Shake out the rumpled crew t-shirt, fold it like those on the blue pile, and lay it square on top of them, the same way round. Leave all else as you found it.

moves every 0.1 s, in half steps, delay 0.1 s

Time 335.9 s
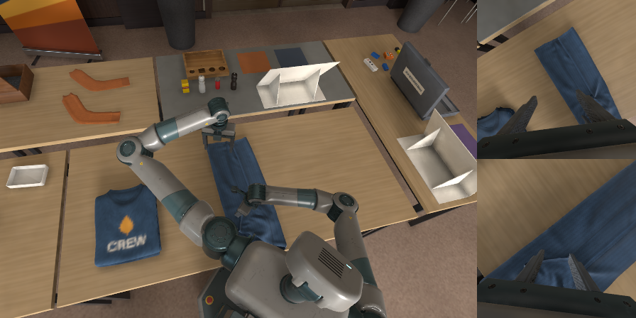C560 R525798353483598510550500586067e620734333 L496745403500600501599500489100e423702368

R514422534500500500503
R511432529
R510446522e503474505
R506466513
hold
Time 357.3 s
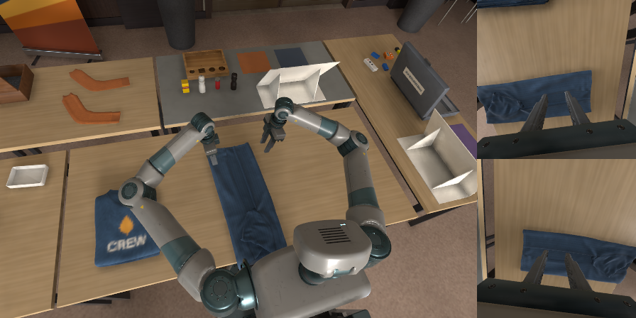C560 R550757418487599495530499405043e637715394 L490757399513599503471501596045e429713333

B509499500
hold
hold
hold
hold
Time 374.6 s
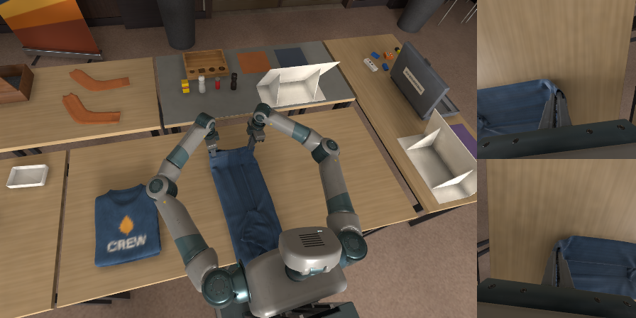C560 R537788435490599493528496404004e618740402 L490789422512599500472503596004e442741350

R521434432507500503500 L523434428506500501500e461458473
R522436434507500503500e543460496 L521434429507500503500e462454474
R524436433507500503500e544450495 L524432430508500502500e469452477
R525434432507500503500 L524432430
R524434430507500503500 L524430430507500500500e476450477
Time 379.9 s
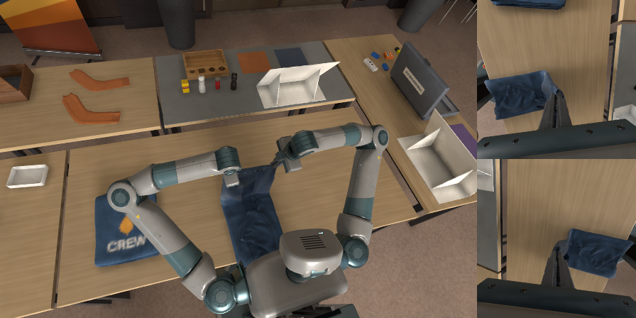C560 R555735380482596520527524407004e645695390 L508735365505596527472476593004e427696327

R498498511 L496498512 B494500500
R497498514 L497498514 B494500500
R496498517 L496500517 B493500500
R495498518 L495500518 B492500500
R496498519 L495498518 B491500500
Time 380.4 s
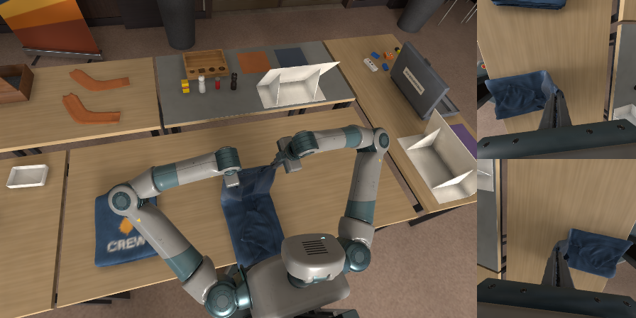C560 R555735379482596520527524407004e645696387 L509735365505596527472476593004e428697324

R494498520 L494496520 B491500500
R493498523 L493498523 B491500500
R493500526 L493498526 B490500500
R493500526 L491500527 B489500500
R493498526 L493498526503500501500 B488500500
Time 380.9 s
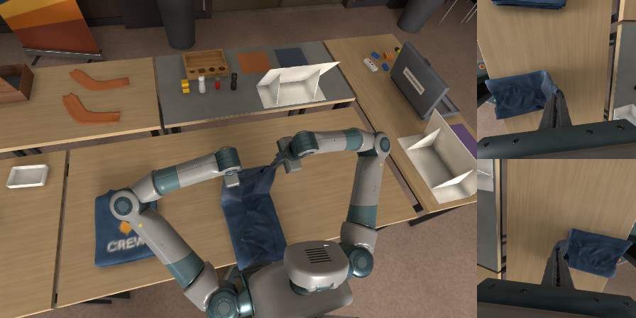C560 R555735379482596520528524407004e646698383 L509735365505596526472476593004e430699320

R491496527 L491498527 B488500500
R491498530 L492498529 B488500500
R490498533 L490498533 B487500500
R491500534 L491498534 B487500500
R491498534 L490496533 B486500500
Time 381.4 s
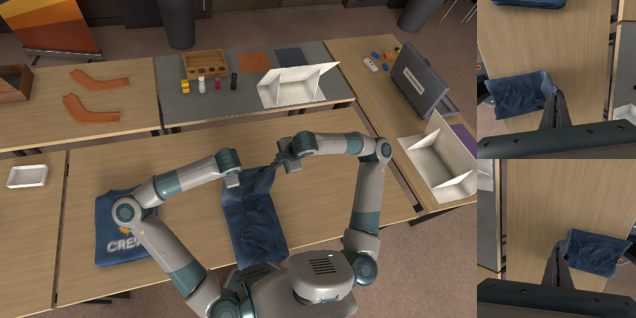C560 R555736379482596520527524407004e647699377 L509735364505596527472475593004e432700315

R491498534 L491496534 B486500500
R489498535 L489498535 B485500500
R490496537 L490498537 B485500500
R489498538 L490500540 B484500500
R490498540 L490498540 B484500500
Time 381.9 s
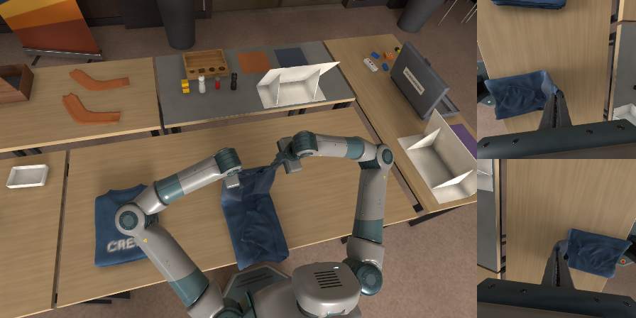C560 R555736379482596519528524407004e647701371 L509735364505596527472475593004e436702309

R488498541 L488498541 B484500500
R488498541 L488498541 B484500500
R486498542 L486498542 B484500500
R489498543 L486498542 B483499500
R489498543 L489498543 B483499500
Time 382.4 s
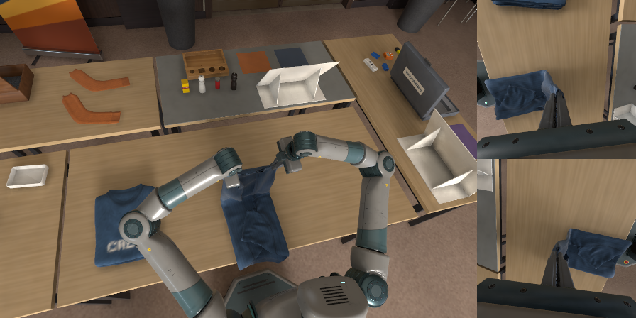C560 R555735379482596519528524407004e647702363 L509735364504596527472475593004e440703303

R489498543 L489498543 B483500500
R487498544 L489498543 B483500500
R486498545 L486498545 B482500500
R486498545 L486498545 B482500500
R487496544 L487498544 B482500500
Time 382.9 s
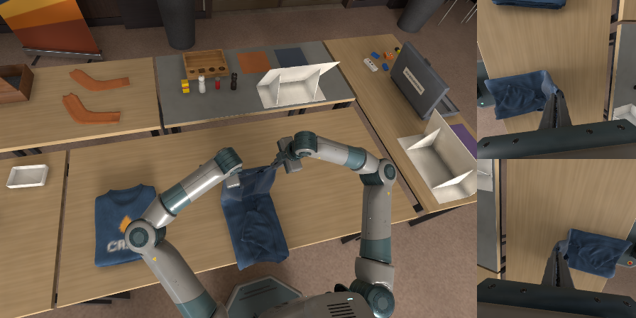C560 R555736379482596519528524407004e646703355 L509735364505596527472475593004e445704297

R489496545e478498502 L489498545 B483500500
R489498545 L489498545 B483500500
R489498545 L487498546 B482500500
R487498544 L486498545 B482500500
R489496543 L487496544 B482500500
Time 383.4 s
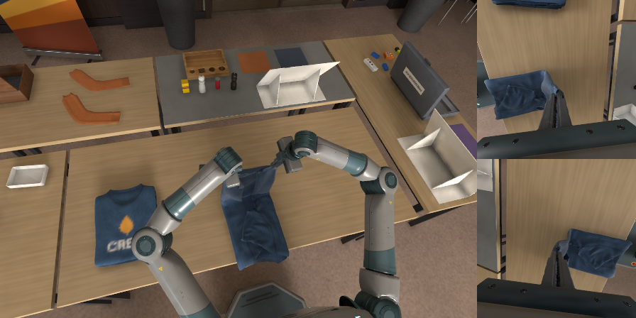C560 R555736379482596519528524407004e645703347 L509736365505596527472475593004e451704291

R487498544 L487498544 B483500500
R489498545 L487498544 B483500500
R489498545 L487498544 B483500500
R487498544 L487498544 B483500500
R488498541 L488496541 B483500500
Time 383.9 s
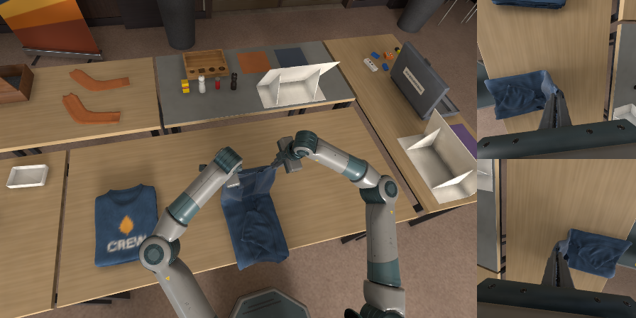C560 R556736379482596519528524407004e642703338 L509736365505596527472475593004e458704285

R488498541 L489498543 B484500500
R488498541 L488498541 B484500500
R488498541 L488498541 B484500500
R490498540 L490498540 B484500500
R490496537 L490496537 B485500500
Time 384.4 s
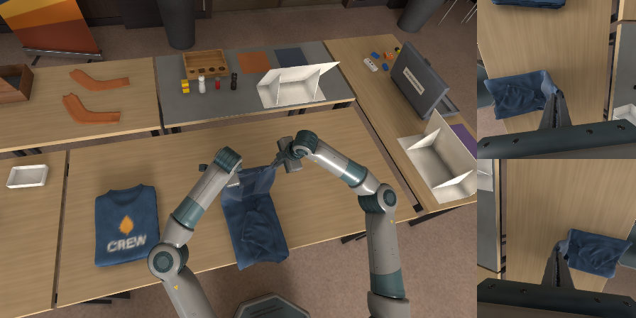C560 R555736379482596519528524407004e638703330 L509736365505596527472475593004e465704280

R490498537 L490498537501502502500 B485500500
R490498537 L490498537 B486500500
R489498535 L489498535 B486500500
R491498534 L491496534 B487500500
R492498531 L490498533 B487500500
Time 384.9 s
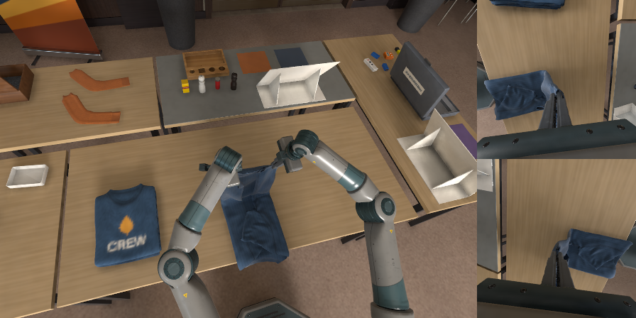C560 R555736380481596519528524407004e634702322 L509735365505596527473475593004e473703275

R492496531 L492496531 B487500500
R491498530 L492498529 B488500500
R492496529 L491498527 B489500500
R492498529 L491500527 B489500500
R494498528 L493500526 B489500500
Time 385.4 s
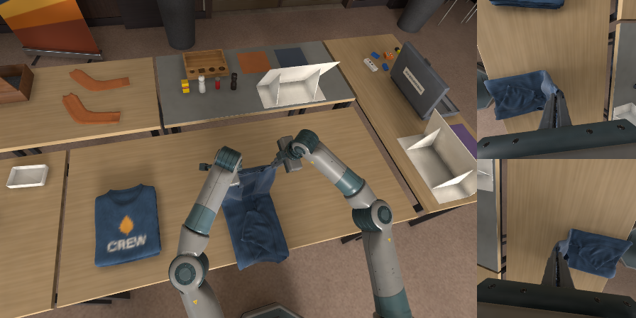C560 R555735380481596519528524407004e629702315 L509735365505596527473475593004e481702272

R493498523 L493498523 B490500500
R494496520 L495496522 B491500500
R494498520 L494498520 B492500500
R496498519 L496498519 B492500500
R496498517 L495498518 B493500500
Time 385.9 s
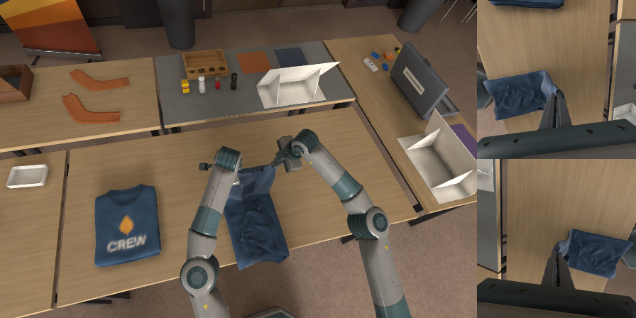C560 R555735380481596520528524407004e623701308 L509735366505596527473475593004e489701270

R497498514 L495498515 B493500500
R496498512 L496496512 B494500500
R498500511 L496498509 B495500500
R498498508 L498498508 B496500500
R500500507 L497500507 B496500500
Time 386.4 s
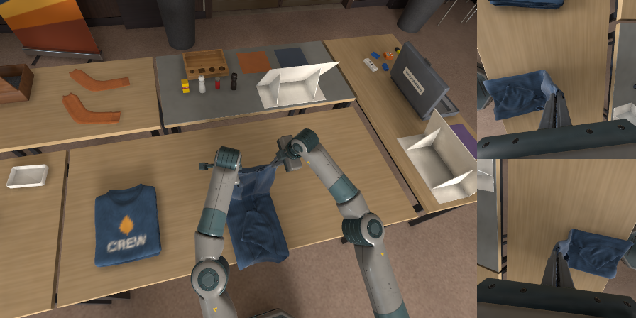C560 R555735381481596520527524407004e616700303 L509735366505596527473475593004e497700268

R500498504 L499498506 B497500500
R501498502 B497500500
R500498500 L500498500
hold
L501498497
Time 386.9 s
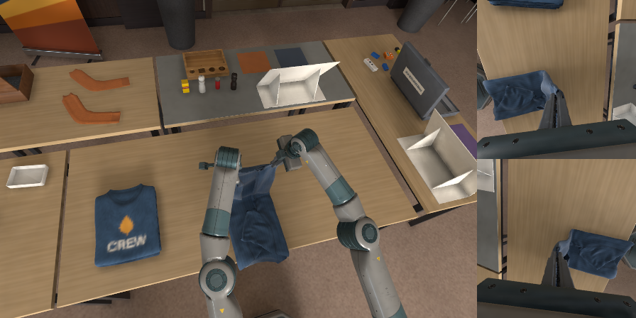C560 R555735381481596520527524407004e611699299 L509735367504596527473475593004e502700268

hold
hold
hold
hold
hold
hold
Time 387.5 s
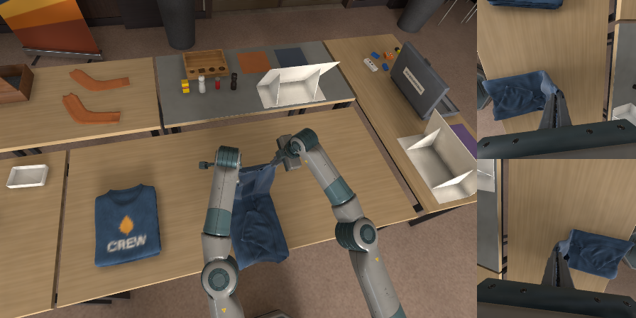C560 R555735381482596520527524407004e610699299 L509735367504596527473475593004e503700268

hold
hold
hold
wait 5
R504500491 L502500492
R506506484497500499500 L505506485497496499500
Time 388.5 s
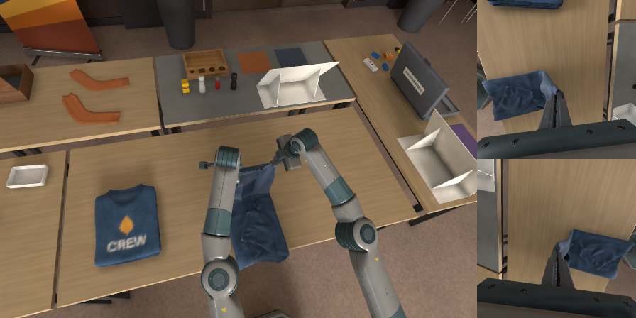C560 R555735382482596520527524407004e610699299 L509735367504596527473475593004e503700268

R510516475494500499500 L507516474495494496500
R512530459492500498500 L511530457490488495500
R514540448489500498500 L513542446487484494500
R516548440486500497500 L515548438486480493500
R518550436483500496500 L518552436483480492500
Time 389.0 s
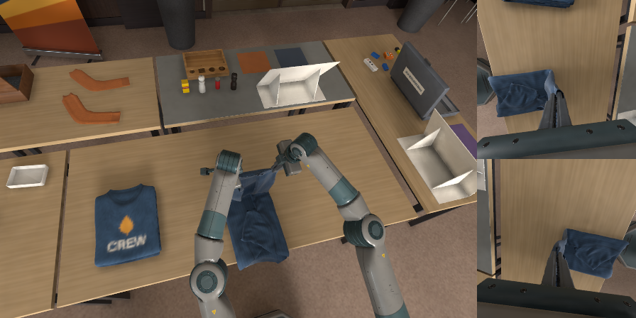C560 R556740376483597516528520406004e619702303 L510740361505597523466480592004e495703267

R517552434483500496500 L517550434482480490500
R516550435483500496500 L518552436482480490500
R517552437483500496500 L518552436482478490500
R520550438483500496500 L517552437482480490500
R518552439485500495500 L516554440486482493500
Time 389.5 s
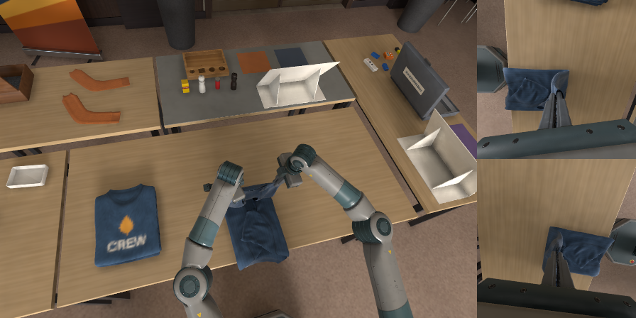C560 R560751364486599506528510404004e631709307 L514751350508599512452493588004e483710264

R517552442488500496500 L516554440487486494500
R516552443489500498500 L517556442490488495500
R517554442491500496500 L517554442490490495500
R518552443492500498500 L517554442491490496500
R517554444492498498500 L517552442489492498500
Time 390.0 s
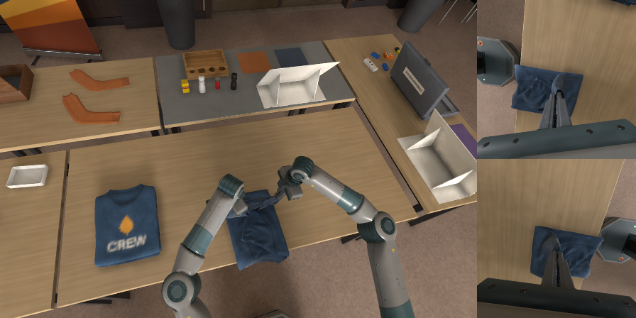C560 R563762353488599499528502404004e640716309 L517762338511599506444501583004e474718261

R517552444490498499500 L517554442489492498500
R515552445489500498500 L516552447491492496500
R515544453 L513546454491492496500
R510536460493500497500 L511536462493494497500
R507522474 L507522474
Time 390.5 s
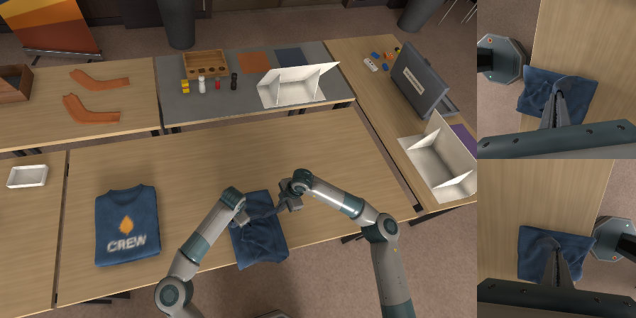C560 R566772343489599493528496404004e647724310 L520772329512599500439507579004e468725258

R505510485 L505510485497498499500
hold
hold
hold
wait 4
R504506491 L504504491
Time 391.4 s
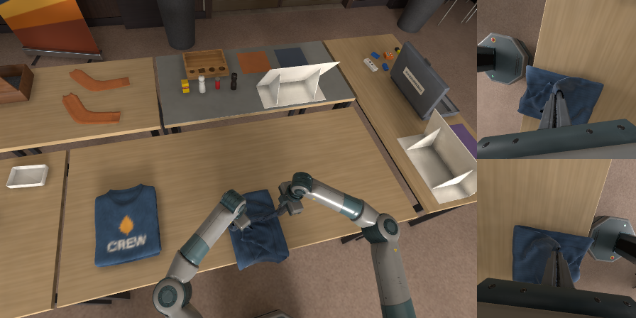C560 R566774341490599492528495404004e649725310 L520775326513599499438509578004e467727257

R505514482501500502500 L505512482503500501500
R509524470503500501500 L506524472
R511532462504500502500 L509532466506502501500
R513538456 L510538460
R514542455504500502500 L511540457506504501500
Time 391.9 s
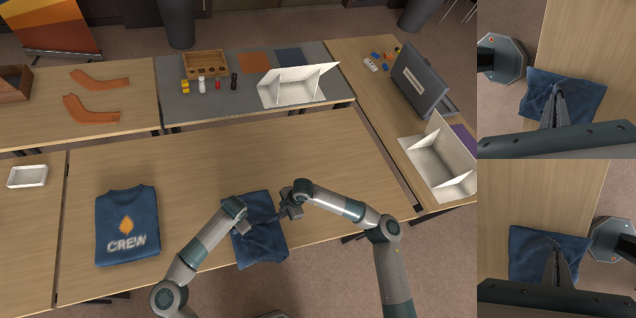C560 R568778337489599494528497404004e652728310 L521779322512599501439507579004e464729255

R514542455504500502500 L511540457506504501500
R514542455506500501500 L513540456506504501500
R513540456508500502500 L513542456508506502500
R511540457511500502500 L513540456512508504500
R512538459513500506500 L513540456515510505500
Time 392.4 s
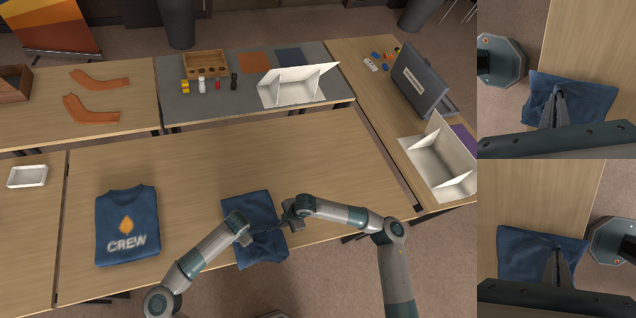C560 R570787329488599498528501404004e659733309 L524787314511599505441502581004e459735251

R512536459515500505500 L514538455518510505500
R515536460516500506500 L514536455518510505500
R513536461515500505500 L514534455518510505500
R512532466515500505500 L511530462515510505500
R508524471 L509524470511508502500
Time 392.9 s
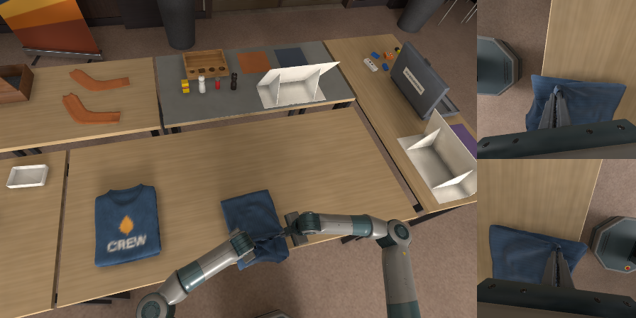C560 R573795321485598509528513405004e667738308 L526795306508598516447490584004e453739246

R504514481507500503500 L507514481
R502506489 L505508490503502501500
hold
hold
L501498497
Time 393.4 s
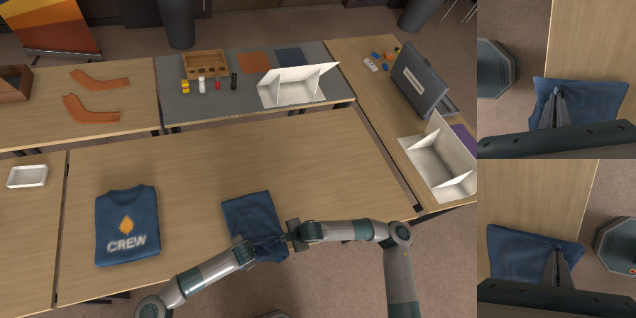C560 R573797318483598512528517405004e669740307 L527798303507598520449486585004e451742244

hold
R501498497502500499500
R501500494504500500500 L500498493504502502500
R504502491508500502500 L501500487508504505500
R506502484514500503500 L504502481513506506500
R509504477518500505500 L507502474517508508500
R509504473520500506500 L508504471520510509500
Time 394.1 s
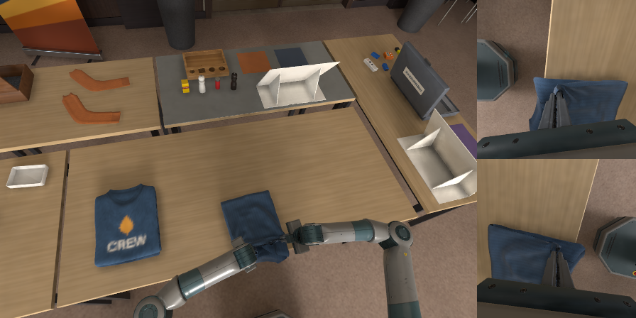C560 R574798317483597516527520406004e670740307 L527798302506597523451483585004e451742243

R509504470520500506500 L508504469521512510500
R509504470522500505500 L509504470521512510500
R508504469522500505500 L509504470521512510500
R507506470522498505500 L509506470523510509500
R507508470523498507500 L508508471524510511500
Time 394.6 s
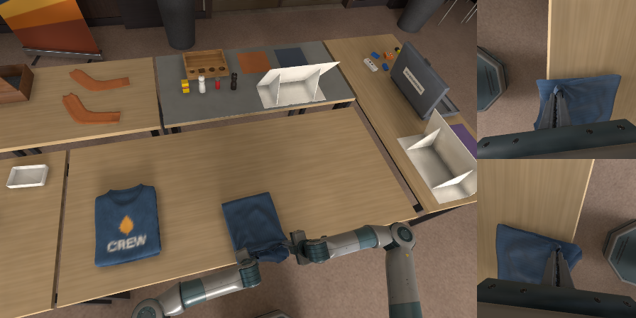C560 R576799312479593530526535410004e673742306 L529799296501593536459468585004e449743241

R508508471523500507500e499514498 L508508471524510511500
R508506471523500507500 L507510470522510512500
R509506473523500507500 L508510471522510512500
R508506471523500507500 L509510473524510511500
R507508474520500506500 L508508476521508510500
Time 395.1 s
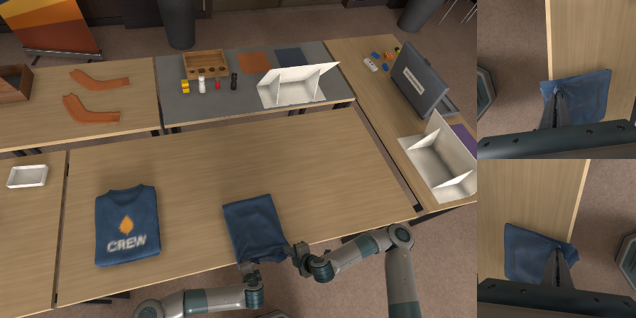C560 R577801307475586544525549417004e673745306 L530801291497586550468451581004e449747241

R505506478518500505500 L507506481517506508500
L505502485
L503500493505502504500
hold
hold
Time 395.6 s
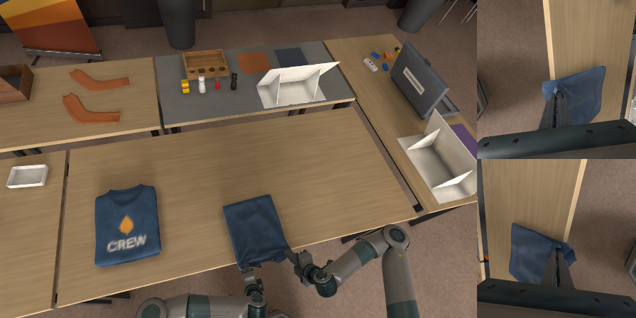C560 R578802303473580553523559422004e672749306 L531802288495580559474442577004e450750241

hold
R501502497 L501502497
R502504496501500502500 L501504494e499500498
R501510494 L501510494503502501500e500506496
R503514493 L503514493e500510496
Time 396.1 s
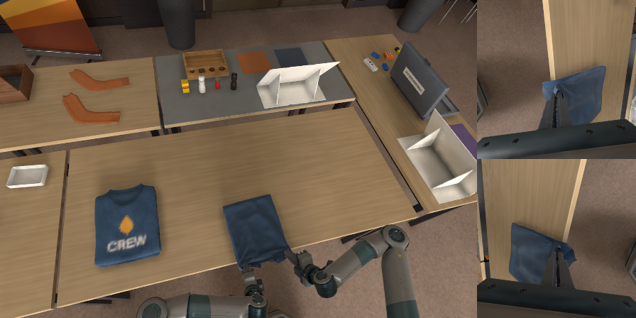C560 R578803303472580553523559423004e672749306 L531803288495580559475441577004e450750242

R503516493503500501500 L504516495504504502500e501512497
R503516493 L503518493
R504514495 L504514495
R502510496501500502500 L504512495501502502500
L502508496
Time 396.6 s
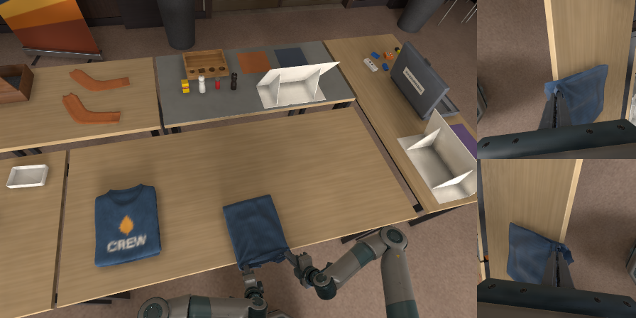C560 R578806302472580554523560423004e672752305 L532806287495579561477440576004e451752241

R501502497
hold
hold
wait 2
R502498499500500500514 L501498497500500500505
R502498499500500500505
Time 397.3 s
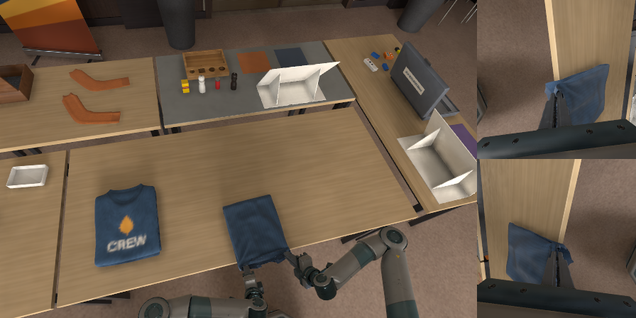C560 R578807302471579554523560423004e673753305 L532807287495579561477439576004e451753241

hold
hold
hold
hold
R499498498500500500509 L500498500500500500508
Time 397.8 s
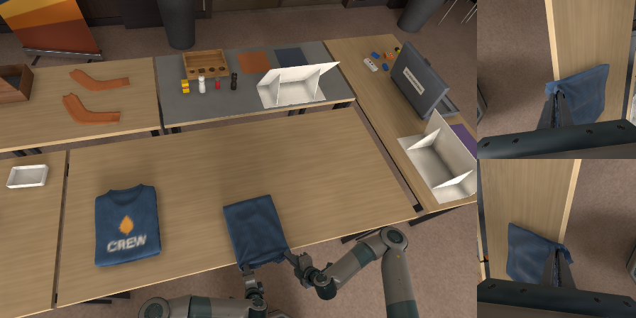C560 R579807302471579554523560423007e673753305 L532807287495579561477439576008e451753241

hold
hold
hold
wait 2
B496500500
B483500500
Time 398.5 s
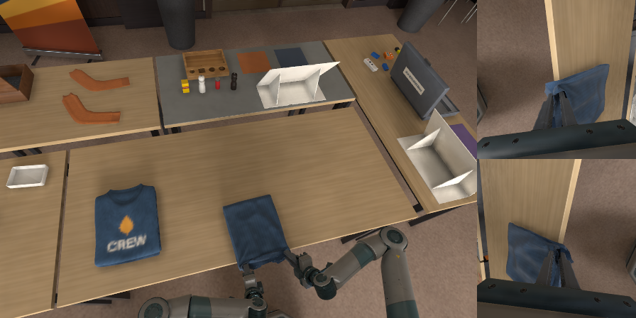C560 R578807302471580553523560423016e673753305 L532807287495579561477440576016e451753241

B467500500
R502494489503500501500 B455500500
B450500500
B453500500
R500502504 L499502503 B465500500
